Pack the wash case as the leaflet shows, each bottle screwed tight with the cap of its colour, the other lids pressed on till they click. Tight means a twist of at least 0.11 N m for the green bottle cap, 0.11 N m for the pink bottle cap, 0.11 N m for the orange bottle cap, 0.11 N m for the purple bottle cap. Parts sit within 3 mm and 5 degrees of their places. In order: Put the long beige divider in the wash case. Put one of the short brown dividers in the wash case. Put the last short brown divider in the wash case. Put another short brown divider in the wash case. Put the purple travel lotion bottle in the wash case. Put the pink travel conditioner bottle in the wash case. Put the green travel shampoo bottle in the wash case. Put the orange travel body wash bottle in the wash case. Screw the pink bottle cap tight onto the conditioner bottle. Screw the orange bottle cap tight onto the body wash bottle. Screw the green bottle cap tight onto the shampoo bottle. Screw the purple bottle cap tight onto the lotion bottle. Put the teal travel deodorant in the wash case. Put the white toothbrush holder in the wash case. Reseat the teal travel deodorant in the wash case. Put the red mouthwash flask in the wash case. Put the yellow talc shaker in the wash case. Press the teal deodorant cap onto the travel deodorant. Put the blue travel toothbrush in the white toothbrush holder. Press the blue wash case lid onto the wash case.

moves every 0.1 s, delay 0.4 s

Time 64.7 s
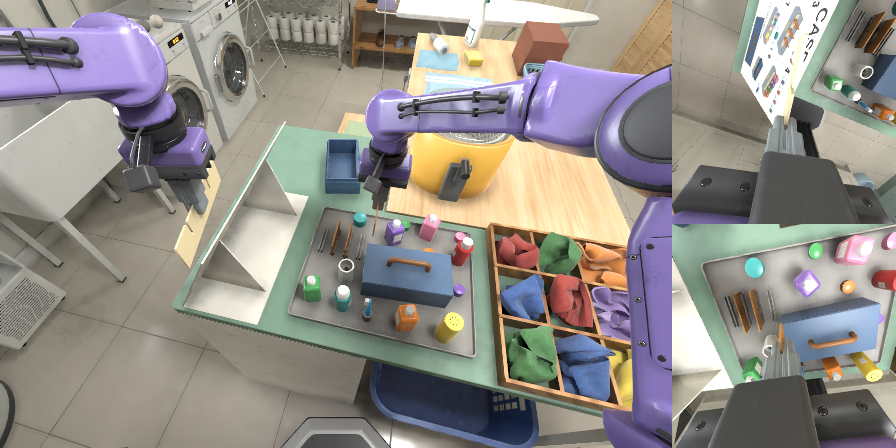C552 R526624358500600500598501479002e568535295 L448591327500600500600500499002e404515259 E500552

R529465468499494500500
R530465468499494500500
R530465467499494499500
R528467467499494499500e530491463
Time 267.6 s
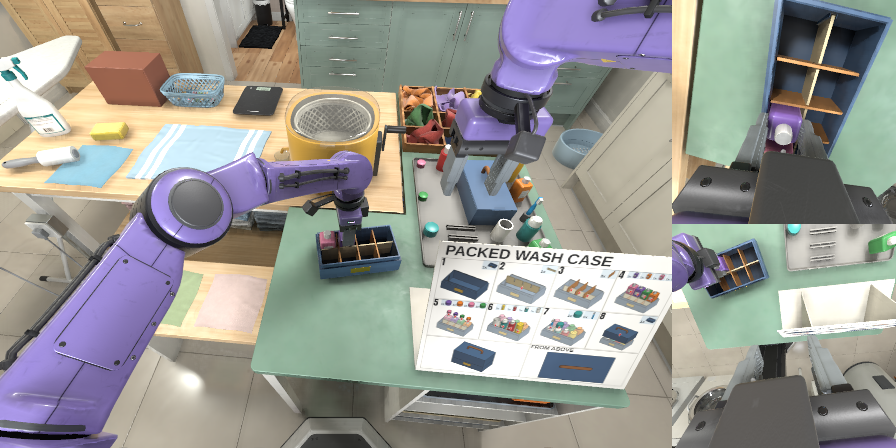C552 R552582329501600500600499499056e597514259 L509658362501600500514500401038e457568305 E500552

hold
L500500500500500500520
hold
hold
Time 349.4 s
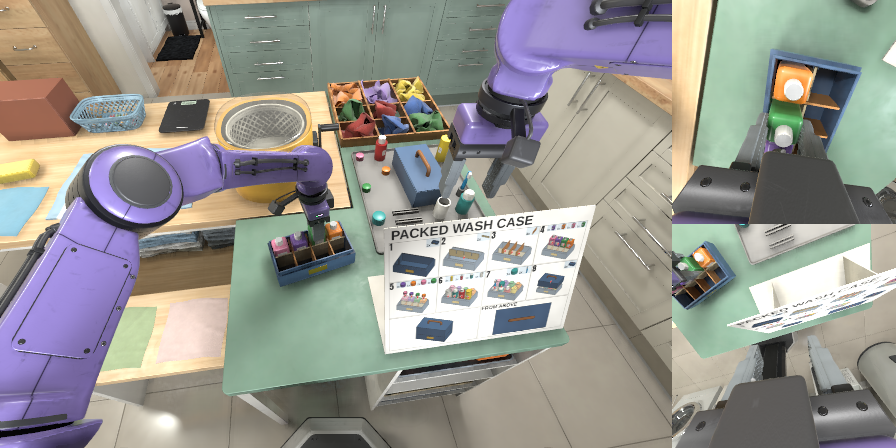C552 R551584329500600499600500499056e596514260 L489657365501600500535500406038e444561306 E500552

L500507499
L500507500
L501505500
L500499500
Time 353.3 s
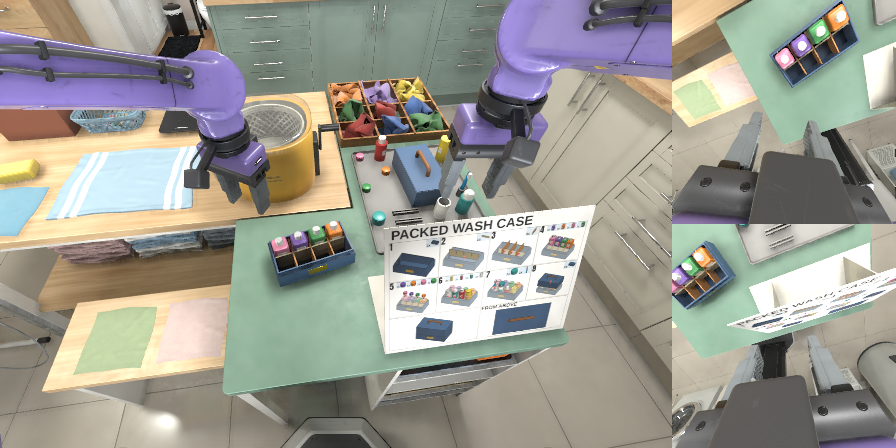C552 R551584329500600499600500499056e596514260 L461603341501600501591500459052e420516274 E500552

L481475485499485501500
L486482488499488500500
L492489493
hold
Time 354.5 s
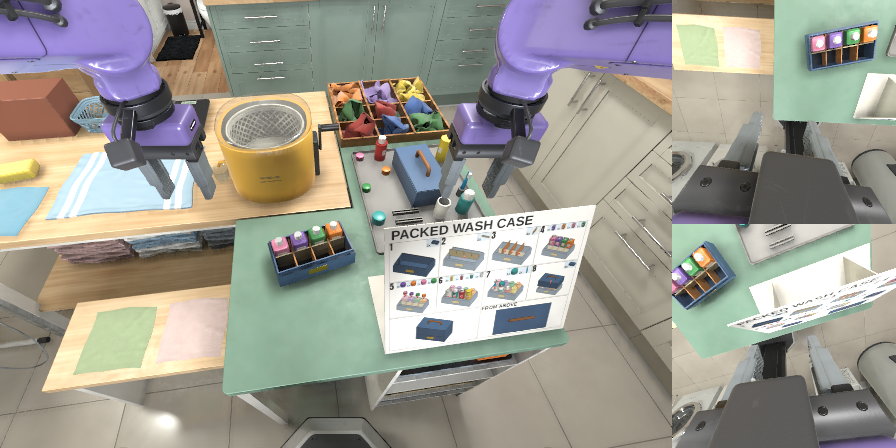C552 R551584329500600499600500499056e596514260 L446584328500600500600500500052e415508253 E500552

B500500479
B500500473
R501500499 L501500500 B500500468
B500500463
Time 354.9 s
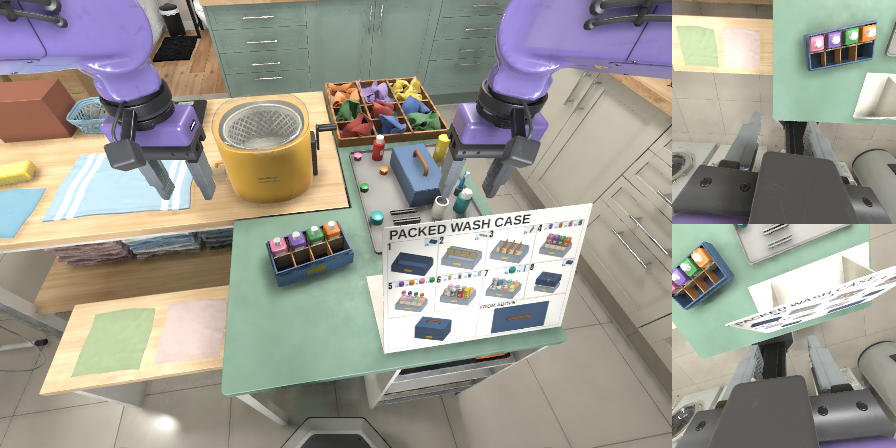C552 R552584329500600499600500499056e597514260 L446584328500600500600500500052e415508253 E500552

B500500459
R501500500 B500500454
L501500500 B500500450
B500500445
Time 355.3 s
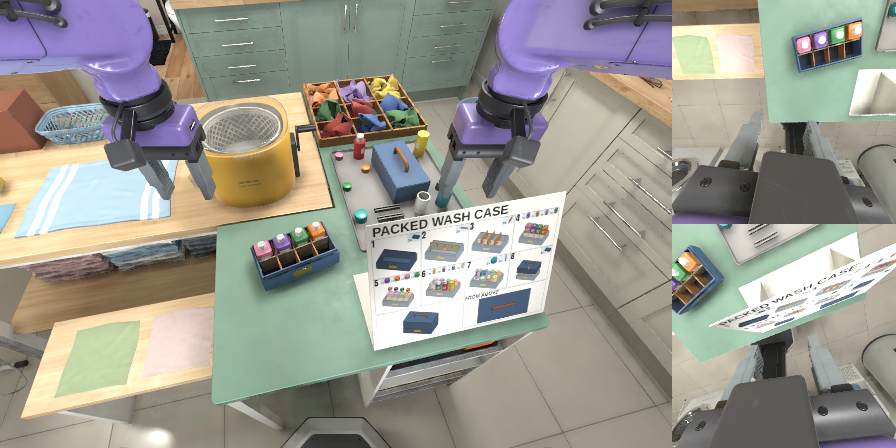C552 R552584329500600499600500499056e596514260 L446584328500600500600500500052e415508253 E500552

B500500441
L501499500 B500500437
B500500433
B500500430
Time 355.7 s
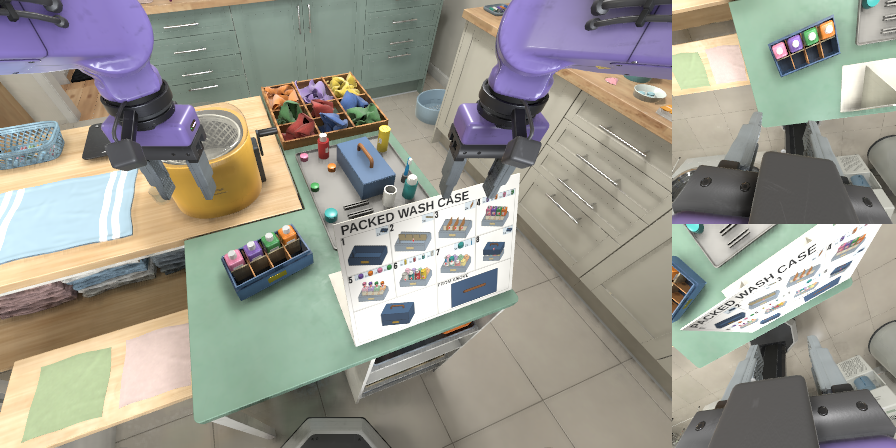C552 R552584329500600499600500499056e597514260 L446584328500600500600500500052e415508253 E500552

R501500499 B500500427
B500500424
L500500500 B500500421
B500500418
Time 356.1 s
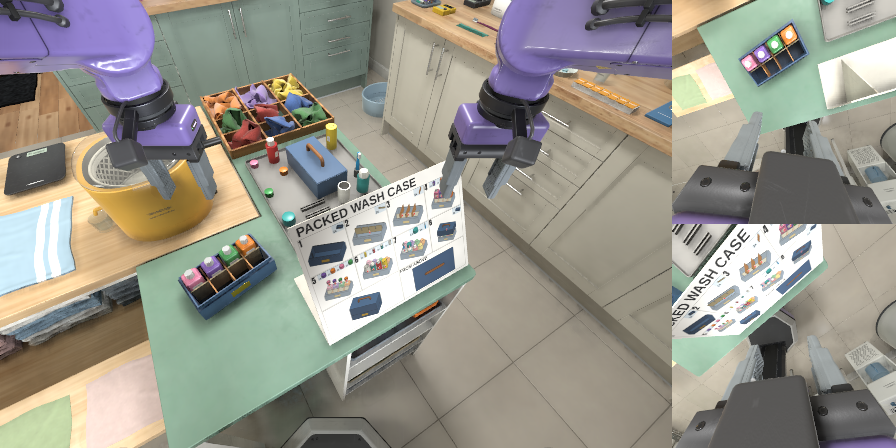C552 R552584329500600499600500499056e597514260 L447584328500600500600500500052e415508253 E500552

B500500416
B500500415
B500500414
B500500412
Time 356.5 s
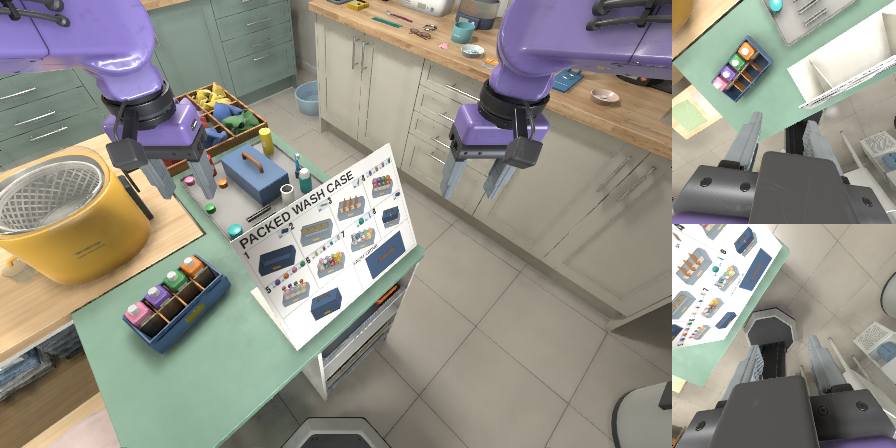C552 R552584329500600499600500499056e597514260 L447584328500600500600500500052e415508253 E500552

B500500411
B500500411
B500500411
B500500411
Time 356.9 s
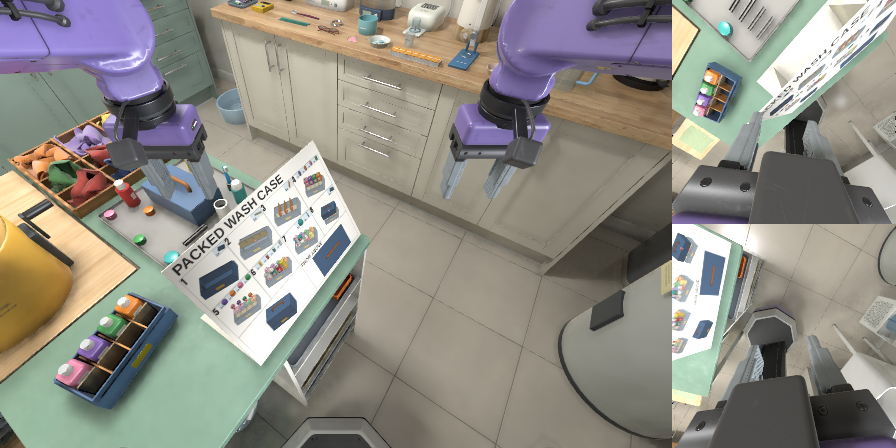C552 R552584329500600499600500499056e597514260 L447584328500600500600500500052e415508253 E500552

B500500412
B500500413
B500500414
B500500416
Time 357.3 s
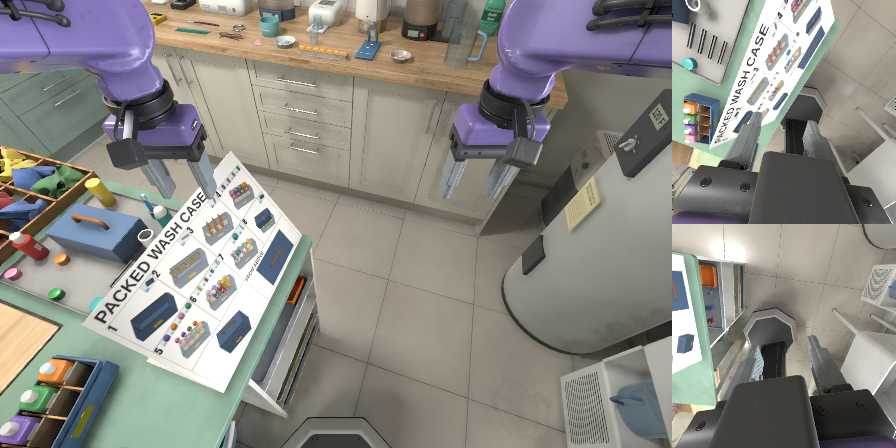C552 R552584329500600499600500499056e597514260 L447584328500600500600500500052e415508253 E500552

B500500418
B500500420
B500500422
B500500425
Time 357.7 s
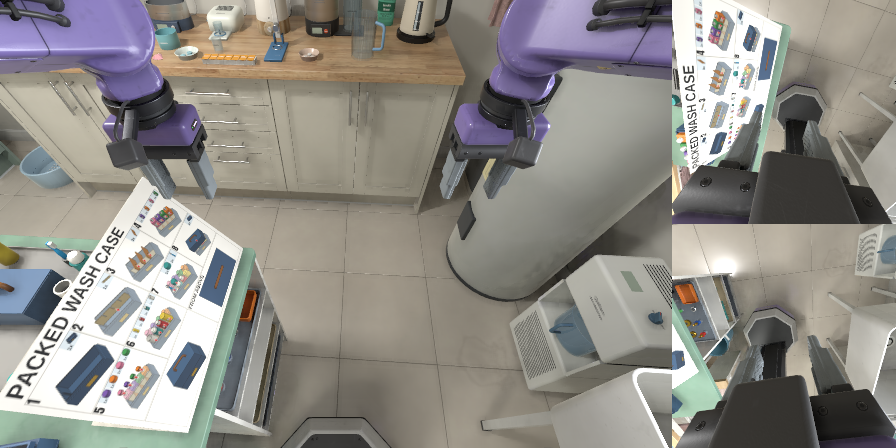C552 R552584329500600499600500499056e597514260 L447584328500600500600500500052e415508253 E500552

B500500429
B500500432
B500500436
B500500440
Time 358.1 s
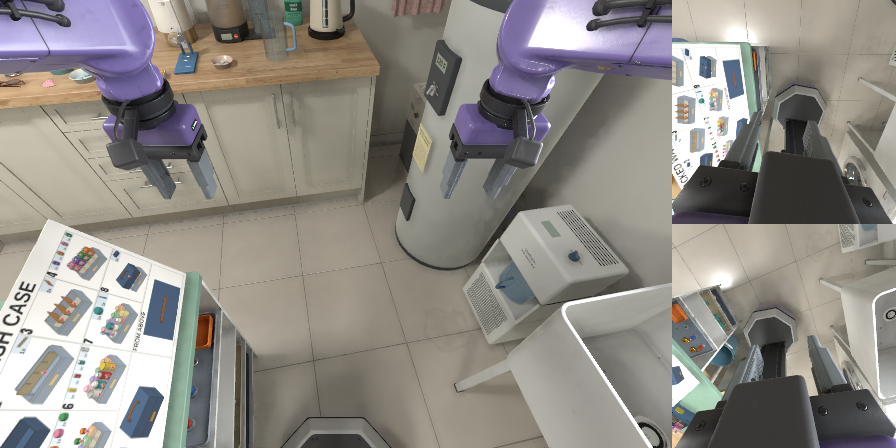C552 R552584329500600499600500499056e597514260 L447584329500600500600500500052e415508254 E500552

B500500444
B500500448
R499499500 B500500452
B500500457
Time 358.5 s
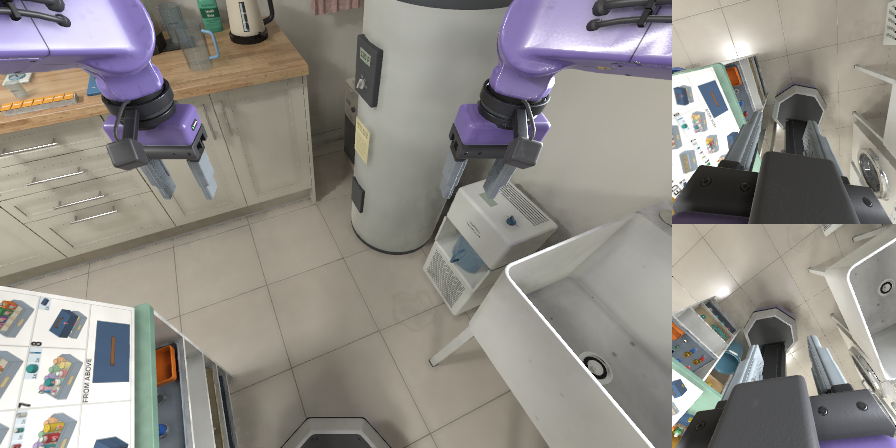C552 R552584329500600499600500499056e597514260 L447584329500600500600500500052e415508254 E500552

L499500499 B500500462
R499500500 B500500467
B500500472
B500500477
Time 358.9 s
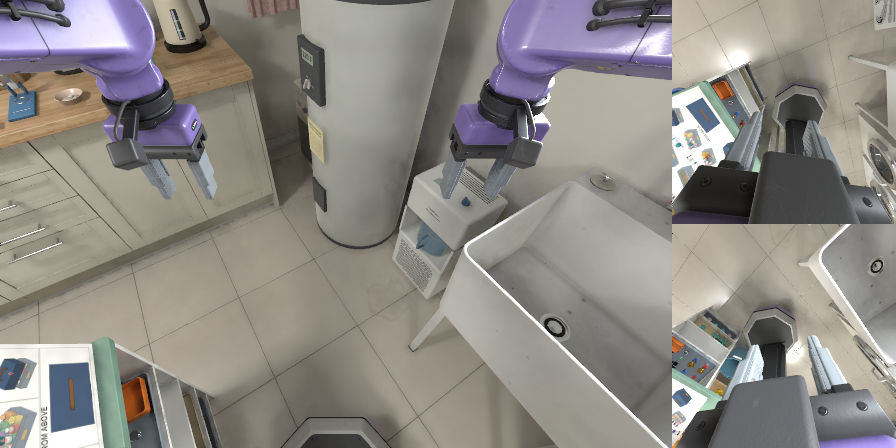C552 R552584329500600499600500499056e597514260 L447584329500600500600500500052e415508254 E500552

B500500482
R499500500 L499500500 B500500488
B500500494
B502500500
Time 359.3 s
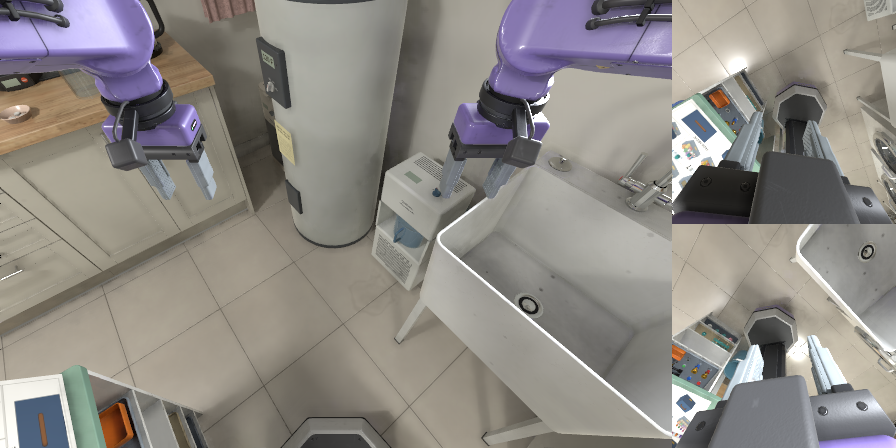C552 R552584329500600499600500499056e596514260 L446584328500600500600500500052e415508253 E500552

B509500510
B520500523
R499501504 L499501503 B532501537
L498503505 B542502549
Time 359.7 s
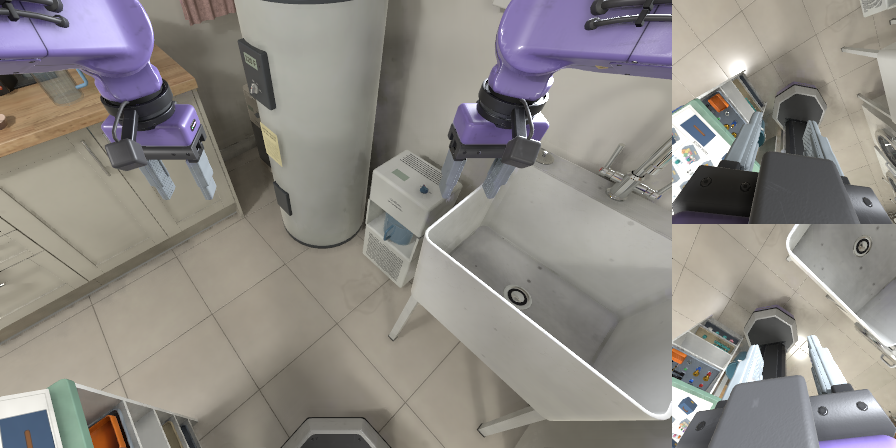C552 R551584329500600499600500499056e596514260 L446584328500600500600500500052e415508253 E500552

R497502506 L497503505 B551503558
Le495502501 B558503564
B564504569
B567504574
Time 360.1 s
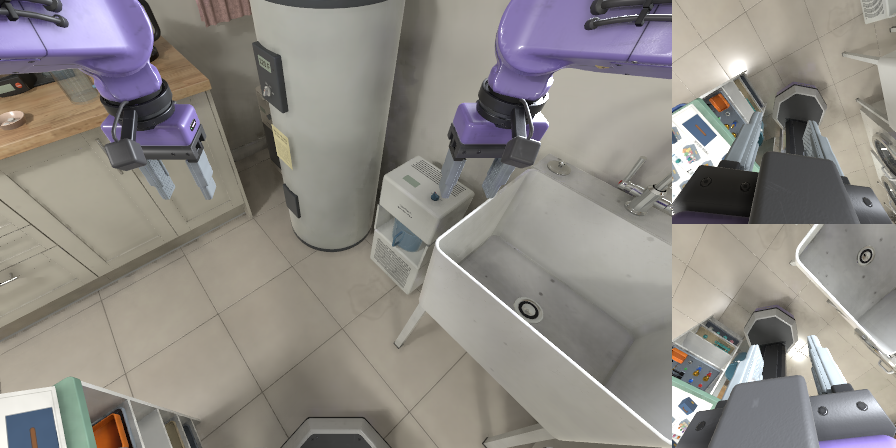C551 R551583329500600500600500499056e596514262 L446583329500600501600500500052e414508255 E500552

L498500500 B568505576
B566505575
R498500500 B563504570
B558504563
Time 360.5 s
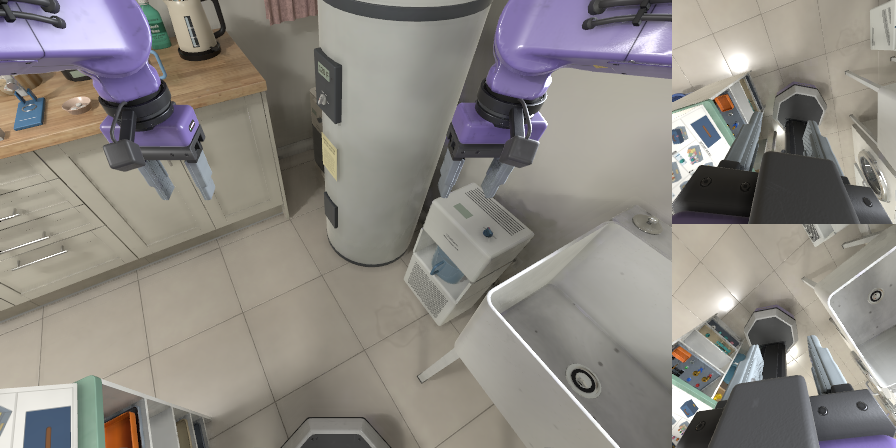C552 R551584329500600499600500499056e596514260 L446584328500600500600500500052e413508254 E500552

L500499497 B552503557
B543502547
L501499498 B533502535
R502499497 B522501524
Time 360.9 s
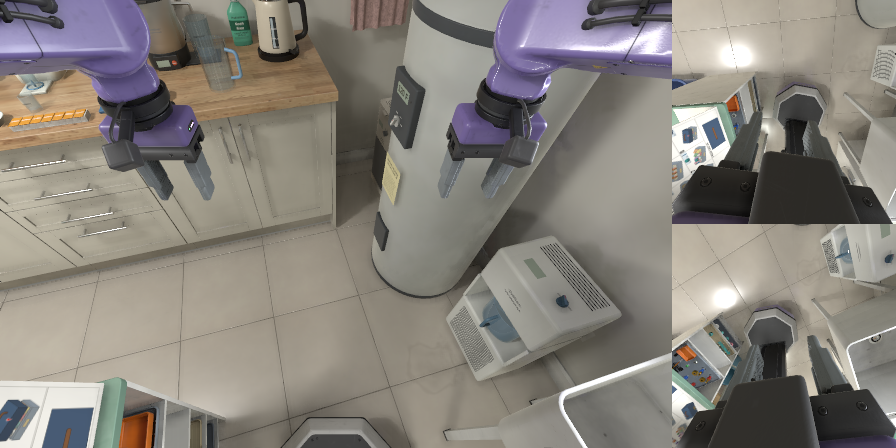C552 R551584329500600499600500499056e596514259 L446584328500600500600500500052e413508252 E500552

R502498496 B511501510
L502498496 B506501502
B512501501
B524501501
